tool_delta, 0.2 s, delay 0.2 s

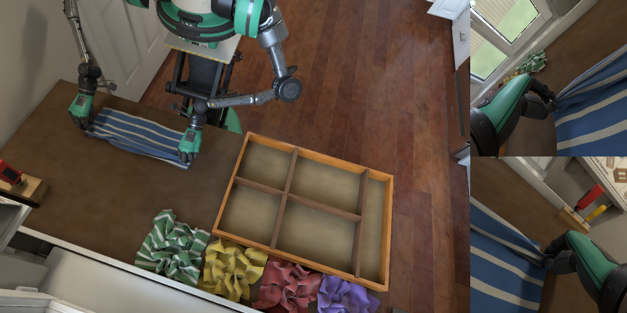R -519 1004 654, -6 98 -20, -29 -21 -93, 0, tips 15 45 122, 22 56 126, 4 53 125, -12 48 122, -27 51 109. L -123 1002 521, -6 98 -20, 29 21 93, 0, tips 19 -37 124, 26 -52 126, 7 -49 124, -10 -43 56, -22 -42 51. Base. Camera 1764, 6 88 47, 100 -7 0

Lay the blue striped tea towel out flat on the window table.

R501485498501500500560t500463502i499527499m500529501r500533500l499534500 L500514497498500500560t496530500i499470500m499466501r500501506l500503506
